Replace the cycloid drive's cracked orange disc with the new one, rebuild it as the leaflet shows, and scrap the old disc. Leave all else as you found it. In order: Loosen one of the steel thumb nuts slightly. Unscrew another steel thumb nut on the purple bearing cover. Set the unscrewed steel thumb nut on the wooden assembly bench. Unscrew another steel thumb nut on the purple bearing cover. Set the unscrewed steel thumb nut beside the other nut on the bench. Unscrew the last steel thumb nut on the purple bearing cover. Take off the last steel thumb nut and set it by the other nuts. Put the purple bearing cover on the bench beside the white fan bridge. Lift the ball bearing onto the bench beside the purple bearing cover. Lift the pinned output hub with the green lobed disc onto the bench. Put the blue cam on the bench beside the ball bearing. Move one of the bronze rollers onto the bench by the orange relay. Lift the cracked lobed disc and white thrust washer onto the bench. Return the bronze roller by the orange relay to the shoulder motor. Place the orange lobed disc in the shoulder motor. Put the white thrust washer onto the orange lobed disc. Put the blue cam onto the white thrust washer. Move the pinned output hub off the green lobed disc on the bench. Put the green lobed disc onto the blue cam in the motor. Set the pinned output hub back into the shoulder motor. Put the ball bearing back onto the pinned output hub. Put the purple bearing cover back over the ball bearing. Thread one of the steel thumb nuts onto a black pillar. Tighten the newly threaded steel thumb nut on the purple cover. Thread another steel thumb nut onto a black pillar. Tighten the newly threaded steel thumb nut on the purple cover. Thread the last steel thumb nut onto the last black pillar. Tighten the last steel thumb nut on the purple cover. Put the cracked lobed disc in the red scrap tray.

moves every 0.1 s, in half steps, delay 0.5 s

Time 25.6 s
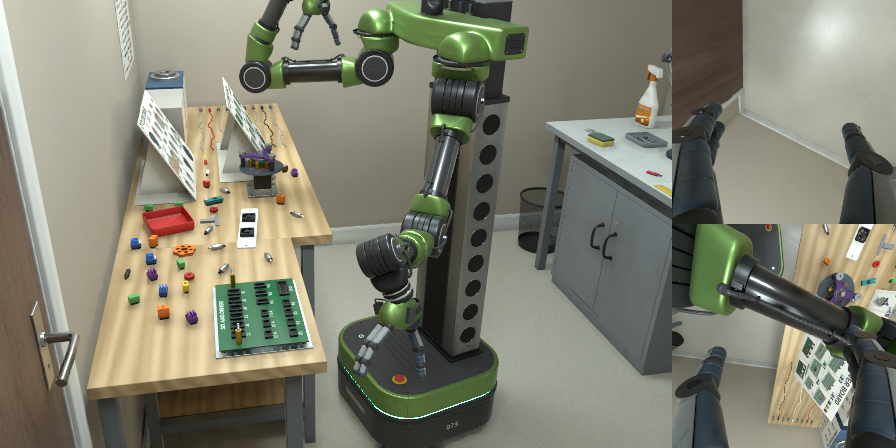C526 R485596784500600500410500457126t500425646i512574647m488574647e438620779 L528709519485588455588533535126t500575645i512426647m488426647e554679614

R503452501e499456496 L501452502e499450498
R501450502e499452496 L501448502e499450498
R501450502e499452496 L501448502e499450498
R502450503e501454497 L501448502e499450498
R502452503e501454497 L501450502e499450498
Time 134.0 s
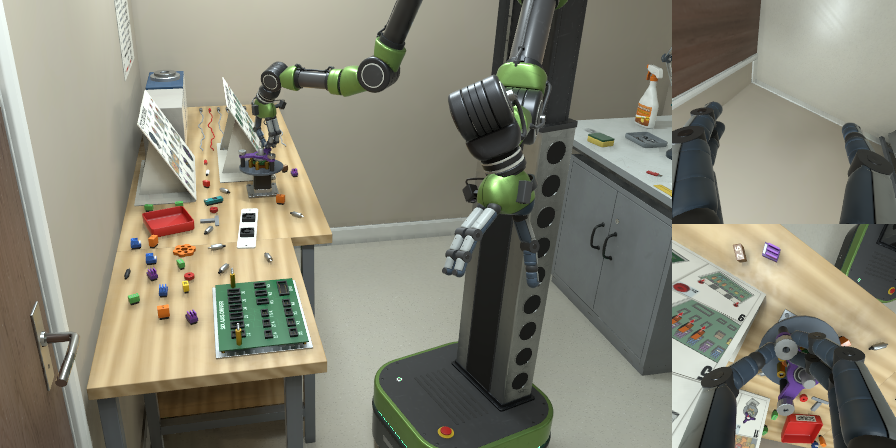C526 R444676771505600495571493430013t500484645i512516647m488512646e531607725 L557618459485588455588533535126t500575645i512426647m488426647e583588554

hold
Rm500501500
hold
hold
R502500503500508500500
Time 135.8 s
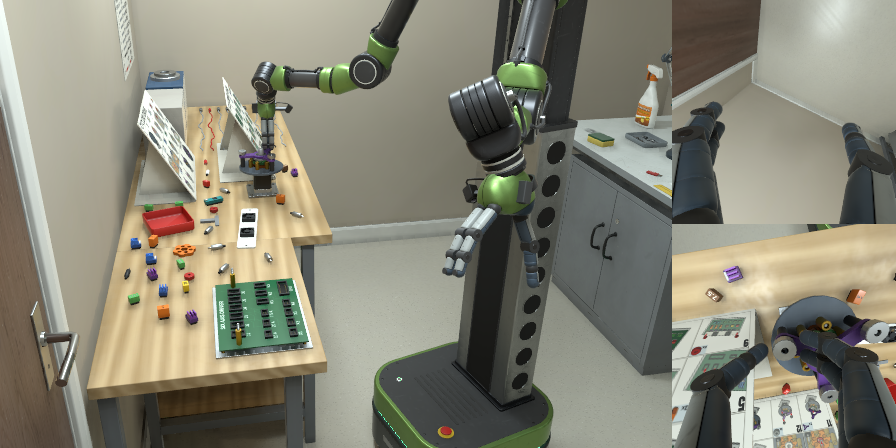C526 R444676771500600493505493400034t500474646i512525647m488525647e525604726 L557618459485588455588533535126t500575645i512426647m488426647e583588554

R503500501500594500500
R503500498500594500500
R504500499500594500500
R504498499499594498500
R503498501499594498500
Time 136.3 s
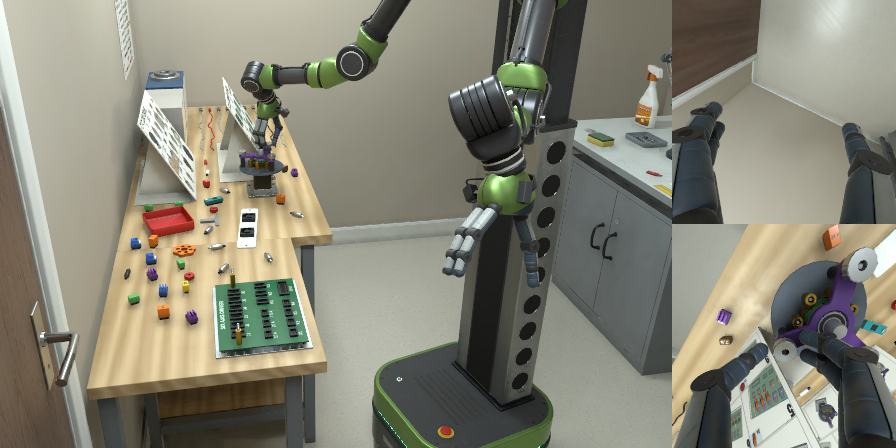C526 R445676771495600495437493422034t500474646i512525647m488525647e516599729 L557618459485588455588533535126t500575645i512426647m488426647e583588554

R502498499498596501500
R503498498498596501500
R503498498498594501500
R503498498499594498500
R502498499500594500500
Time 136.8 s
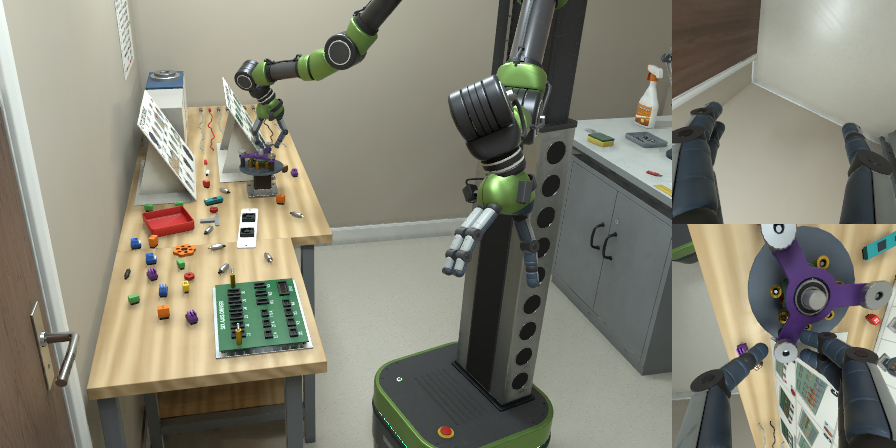C526 R445676771493600499401493485034t500474646i512525647m488525647e508593735 L557618459485588455588533535126t500575645i512426647m488426647e583588554

R502498499500594500500
R502498499498594501500
R502498499498594501500
R500498500498594501500
R500498500500594500500
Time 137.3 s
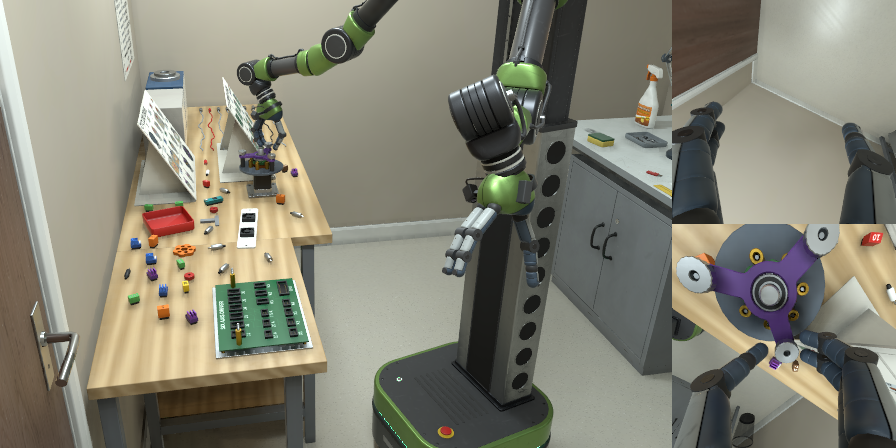C526 R445676770494600504417493555034t500474646i512525647m488525647e506589740 L557618459485588455588533535126t500575645i512426647m488426647e583588554

R500500500500594500500
R500500500501596502500
R494498502499596503500t500501499
R485498503501596504500
R478498508503596505500
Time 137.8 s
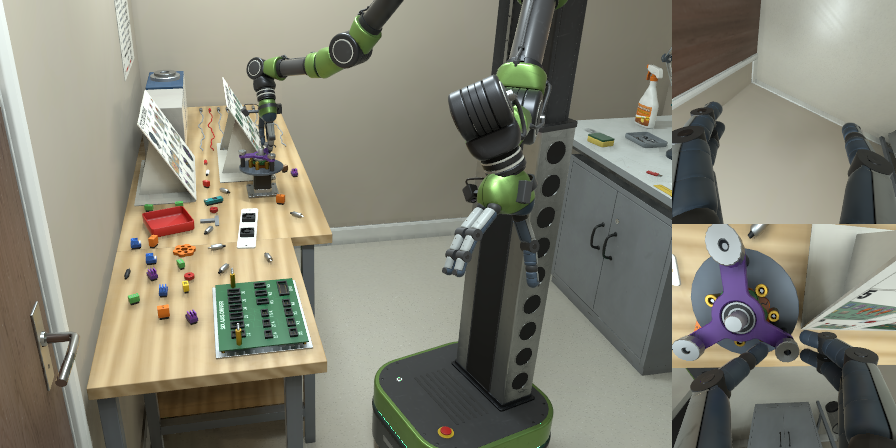C526 R445676770499600507475493597034t500474646i512525647m488525647e512593741 L557618459485588455588533535126t500575645i512426647m488426647e583588554

R472498512506598505500
R477500513502598503500
R495506506500596500500
R503502505501594502500t500499501
R507496503501592502500
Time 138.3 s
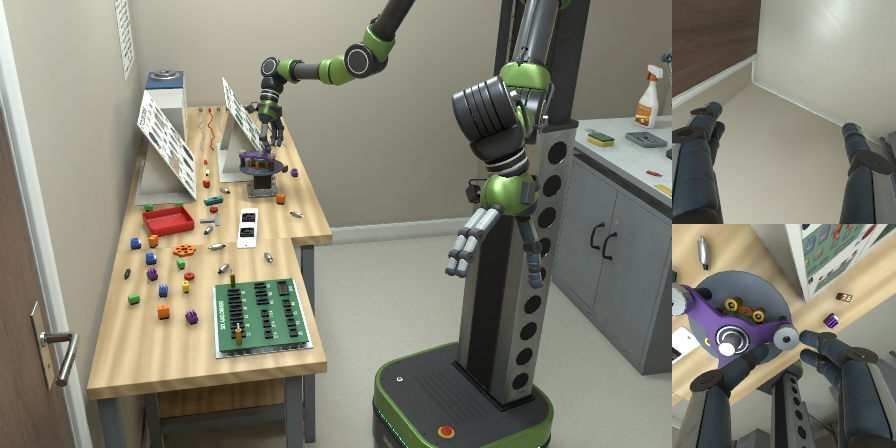C526 R448677768506600504546493589033t500475645i512525647m488525647e521600737 L558618458484588455587534535126t500575645i512426647m488426647e583588554

R506496501501586502500
R501498502501576502500
R499500503503562501500
R498500501503546501500
R499500503500532500500
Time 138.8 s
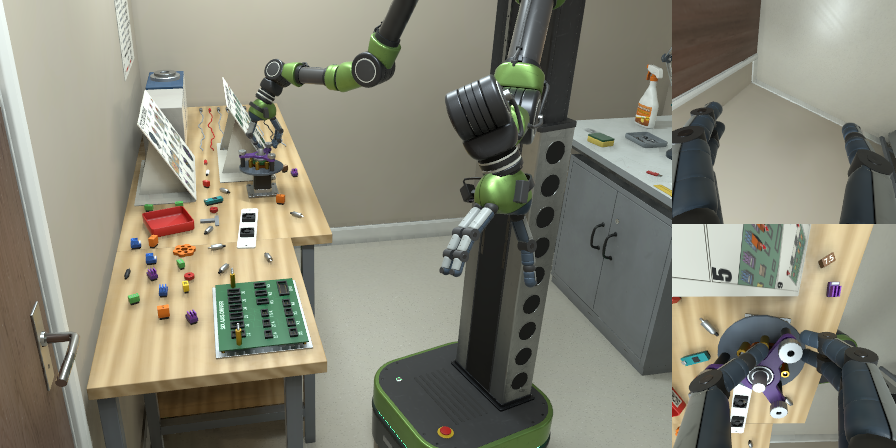C526 R443677770507600502594493534034t500474645i512525647m488525647e528605732 L556618459485588454588533535126t500575645i512426647m488426647e583588554

hold
hold
hold
hold
hold
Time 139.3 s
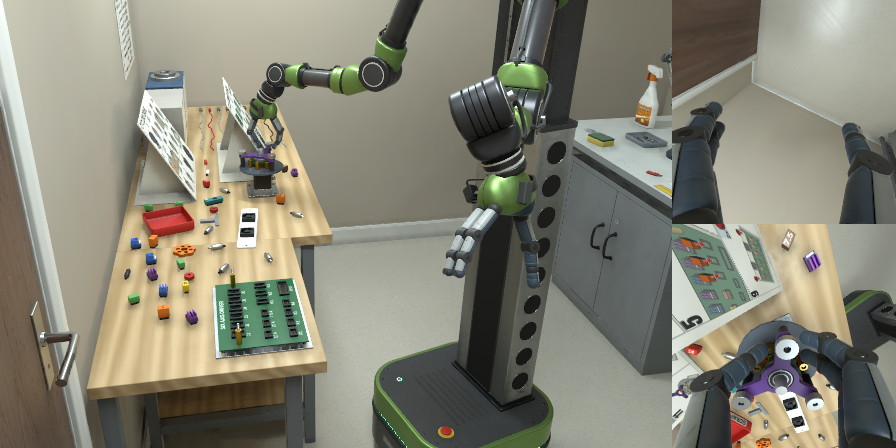C526 R444676770507600499598493484034t500474646i512525647m488525647e532607727 L557618458485588455588533535126t500575645i512426647m488426647e583588554

Rt500504500i500496500m500496500
Rt500505500i500495500m500495500
R503500501t500505500i500495500m500495500
Rt500505500i500495500m500495500
Rt500505500i500495500m500495500
Rt500505500i500495500m500495500
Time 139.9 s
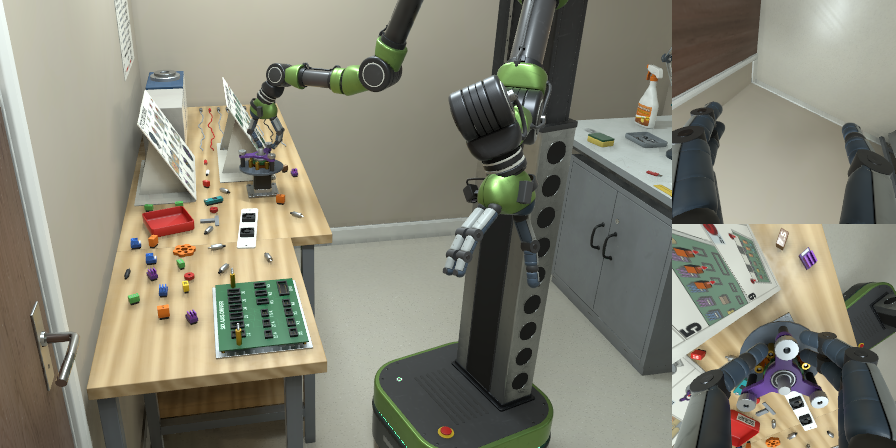C526 R444676770507600498598493479034t500474646i512525647m488525647e532607727 L557618459485588455588533535126t500575645i512426647m488426647e583588554

Rt500501500i500501500m500495500
Ri500501500m500495500
Rt500504499i500496499m500498499
Rt500508497i500492498m500497498
Rt500509497i500491498m500496498
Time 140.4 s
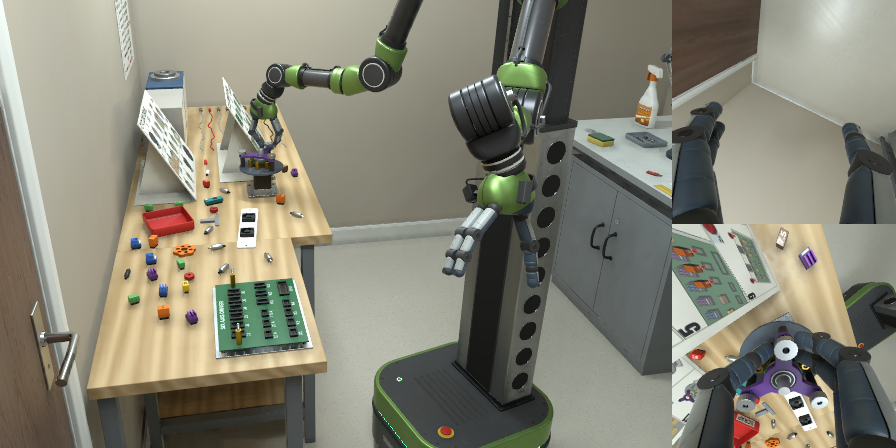C526 R444676770507600498598493479021t500481646i512519647m488518647e533607727 L557618459485588455588533535126t500575645i512426647m488426647e583588554

Rm500495498
hold
Ri500492497
hold
hold
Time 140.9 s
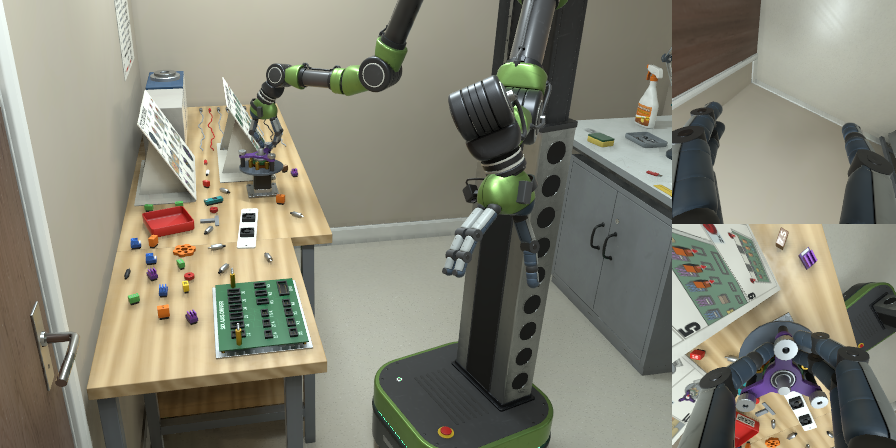C526 R444676770507600498598493479018t500482646i512519647m488515647e533607727 L557618459485588455588533535126t500575645i512426647m488426647e583588554

R501500502500494500500t500508497i500491497m500495498
R500498500500486500500t500509497
R502498499500474500500
R502498499500462500500m500495498
R503498501500454500500m500494498
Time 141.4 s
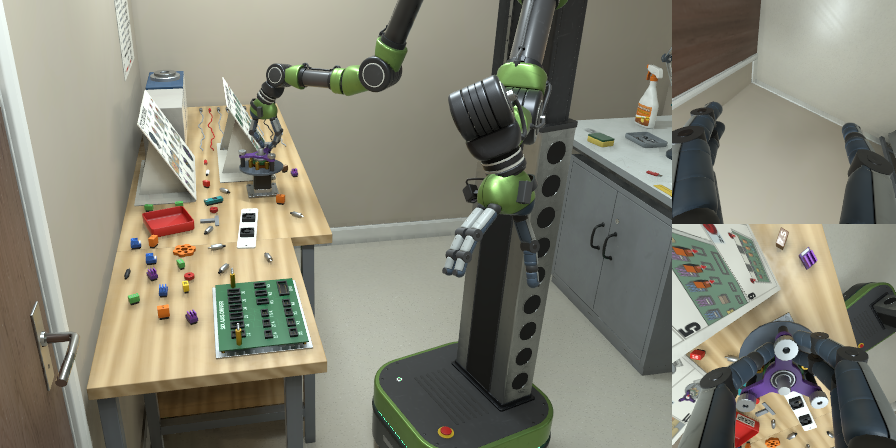C526 R444676770507600498598493479017t500483645i512518647m488515646e533607727 L557618459485588455588533535126t500575645i512426647m488426647e583588554

R503498501500448500500i500490497
R502498499500446500500t500509497
R500498500500444500500
R500498500498446501500
R500500500498446501500t500510496m500494498
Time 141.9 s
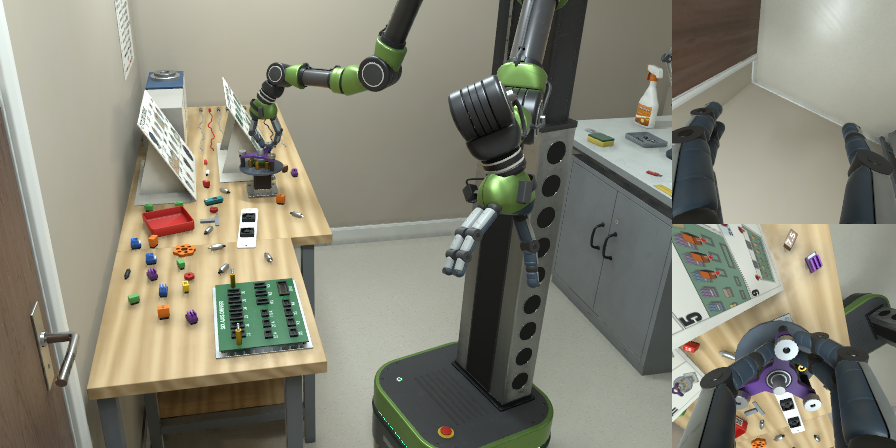C526 R444676770507600500600493493016t500483645i512518647m488515646e532607728 L557618459485588455588533535126t500575645i512426647m488426647e583588554

R503500501498446501500m500495498
R503498501500444500500t500507497i500491497m500495498
R503498501500444500500
R503498501500446500500t500506498m500495499
R503498501499446498500
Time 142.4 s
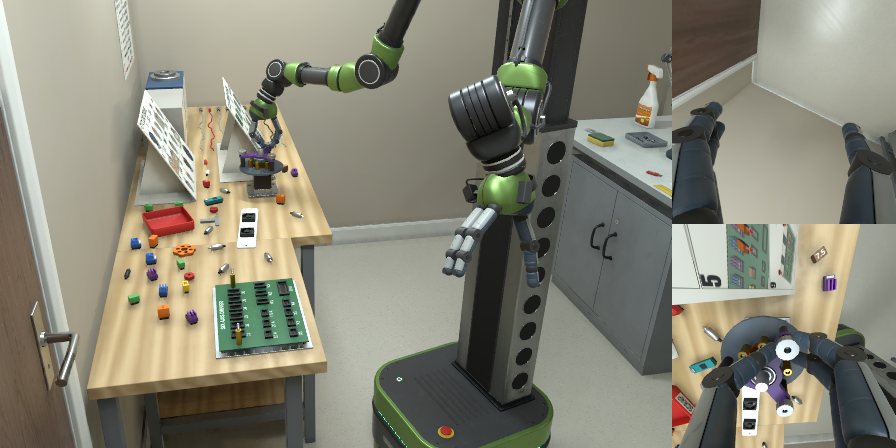C526 R444676770507600503594493534011t500487644i512516646m488513645e530605730 L557618459485588455588533535126t500575645i512426647m488426647e583588554

R503500501499446498500
R503500501500446500500
R503500501500446500500
R503500501500446500500
R503500501499446498500
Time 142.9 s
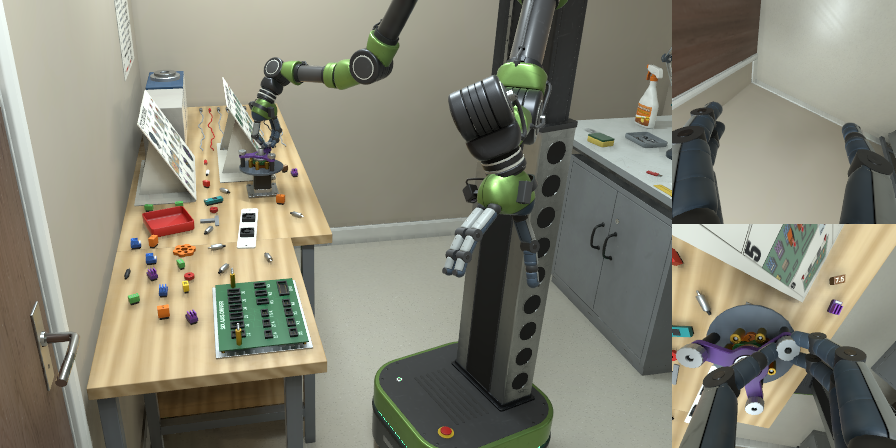C526 R444676770505600505571493570009t500488644i512516646m488512645e526603734 L557618459485588455588533535126t500575645i512426647m488426647e583588554

R503500501499446498500
R503500501499444498500t500507497i500492497
R503500501500444500500
R503500501500446500500
R503500501500446500500t500507498
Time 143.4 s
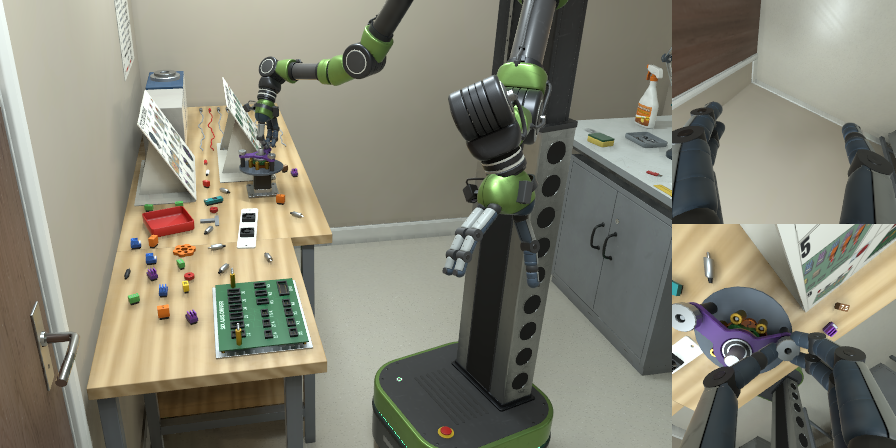C526 R445676770502600507540493591008t500488644i512515646m488511646e521600737 L557618459485588455588533535126t500575645i512426647m488426647e583588554

R503498501500446500500m500494498
R503500501500446500500
R503498501500446500500
R501500502502444499500m500494498
R501500502502444499500
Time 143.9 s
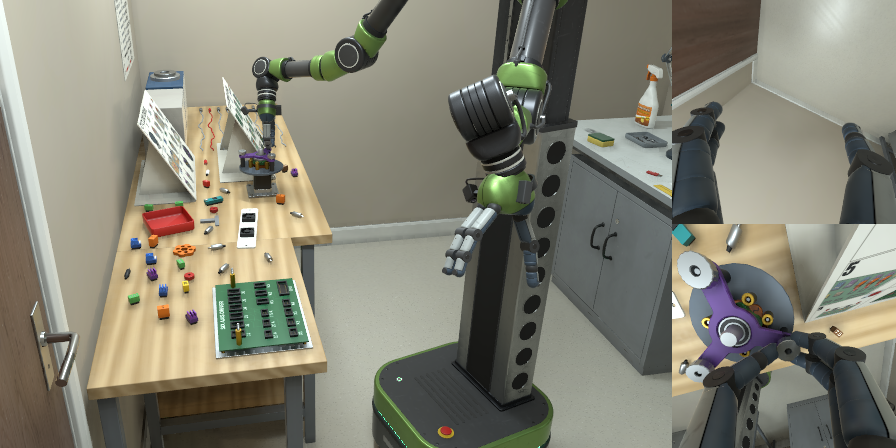C526 R445676770499600507494493600008t500488643i512515646m488512646e515596740 L557618459485588455588533535126t500575645i512426647m488426647e583588554

R502500499500444500500
R503500501500446500500
R503500501500446500500
R503500501502444499500
R503498501502444499500
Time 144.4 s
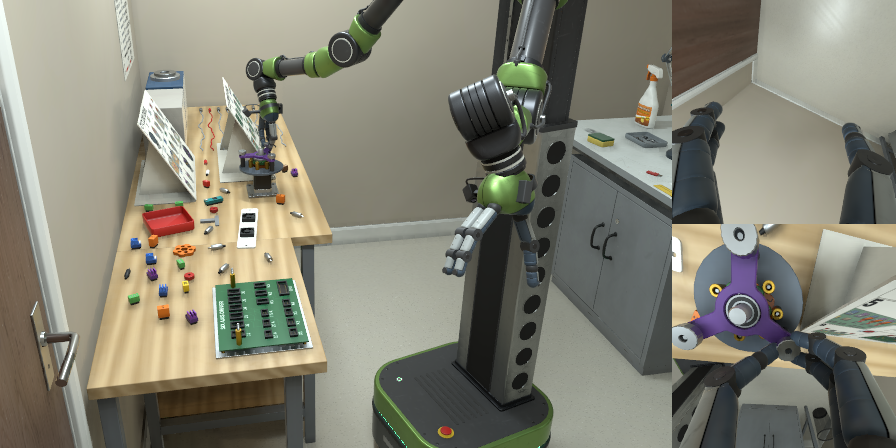C526 R446676770496600506453493588009t500488644i512515646m488513646e510592741 L557618459485588454588533535126t500575645i512426647m488426647e583588554

R501498502502444499500
R500500500500446500500
R500500500500446500500
R500500500501446502500
R500500500503444501500
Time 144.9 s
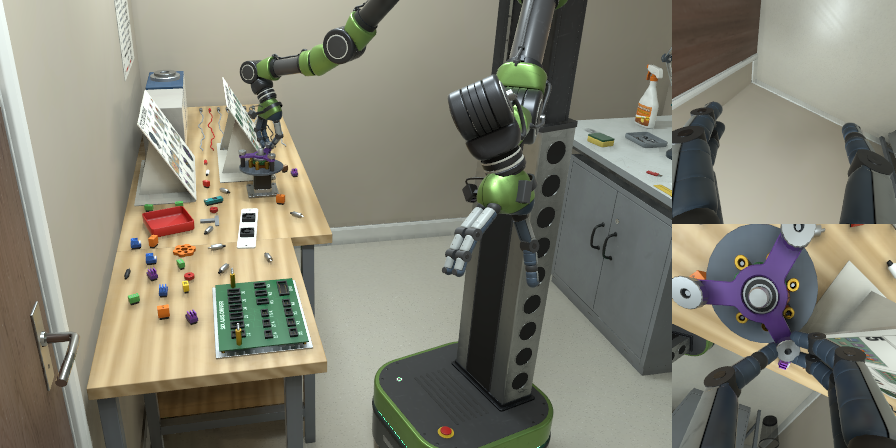C526 R446676770494600504421493561009t500488644i512515646m488512646e507590741 L557618459485588454588533535126t500575645i512426647m488426647e583588554

R500500500503444501500
R500500500502444499500
R500500500500444500500
R500500500500444500500
R500500500501444502500
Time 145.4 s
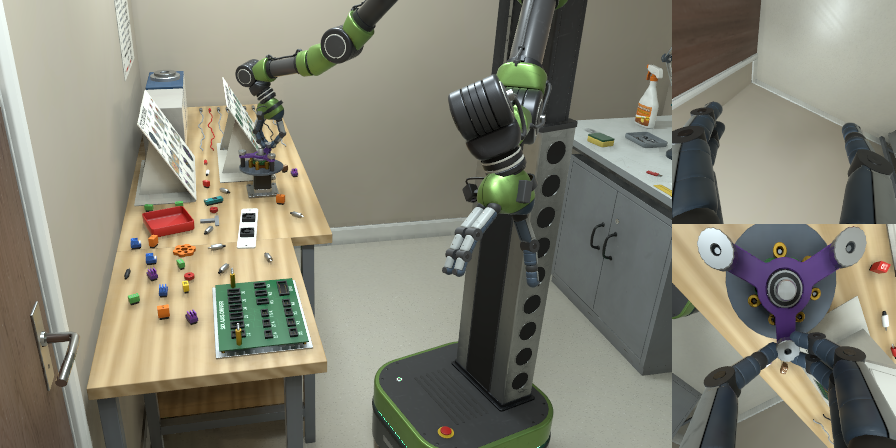C526 R446676771493600501403493523009t500488644i512515646m488512646e505589739 L557618459485588454588533535126t500575645i512426647m488426647e583588554

R500500500501444502500
R499500498501444502500
R499500498501446502500
R499500498501446502500
R500500500501444502500
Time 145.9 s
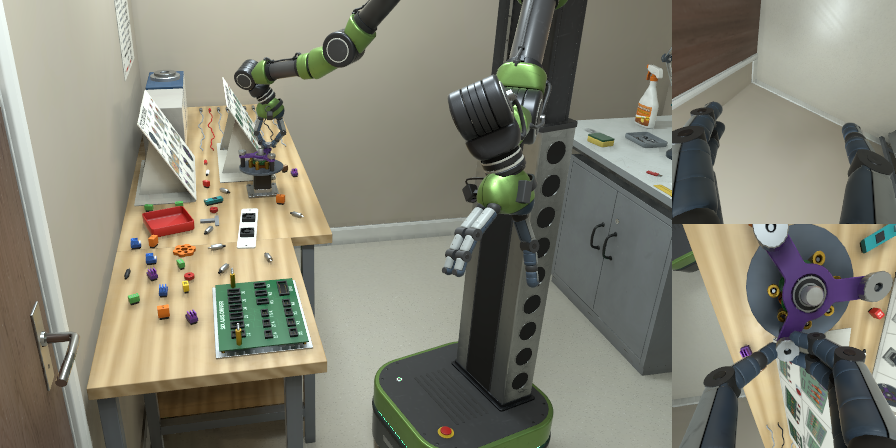C526 R446676771494600498402493480009t500487644i512514646m488512646e507592736 L556618459485588454588533535126t500575645i512426647m488426647e583588554

R500500500501444502500
R500500500501444502500
R499500498501446502500t500510496i500493498
R499500498501446502500
R499500498501444502500
